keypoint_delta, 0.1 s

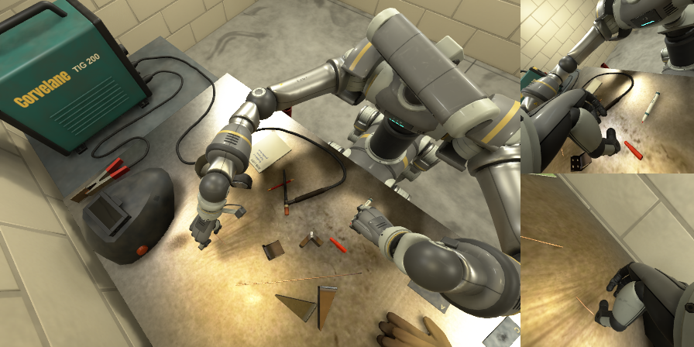R -204 691 119, 0 100 0, -59 0 -81, 9, tips 14 24 91, 15 55 92, 5 37 62, -9 34 56, -18 33 50. L 201 584 116, 0 100 0, 38 0 -92, 13, tips 14 -22 90, 14 -58 91, 5 -36 63, -8 -34 56, -18 -33 50. Camera 745, -8 90 42, 100 9 0

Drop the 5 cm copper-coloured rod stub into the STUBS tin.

R500500500497500496502500504t500500500i500499500m500499500r500500500l500500500 L491508499497500495505500507t500500499i499500500m500500500r500500500l500500500
